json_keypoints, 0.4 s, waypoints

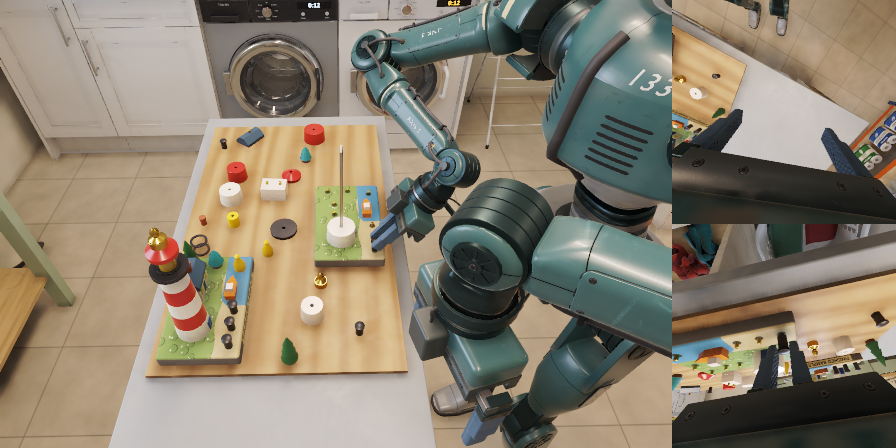R 347 -143 923, 58 -13 -81, 22 98 0, 17. L 420 240 1149, 0 0 -100, 0 100 0, 110. Base. Camera 582 422 1595, -18 -67 -72, -96 27 -1
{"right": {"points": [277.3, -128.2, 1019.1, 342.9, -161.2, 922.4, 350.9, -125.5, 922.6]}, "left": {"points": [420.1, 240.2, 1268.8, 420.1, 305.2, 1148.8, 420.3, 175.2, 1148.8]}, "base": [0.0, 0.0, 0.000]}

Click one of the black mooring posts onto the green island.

{"right": {"points": [277.7, -127.7, 1011.0, 345.0, -152.9, 914.4, 349.3, -133.4, 914.4]}, "left": {"points": [420.2, 240.2, 1268.8, 420.2, 305.2, 1148.8, 420.3, 175.2, 1148.8]}, "base": [-0.1, -0.1, 0.000]}
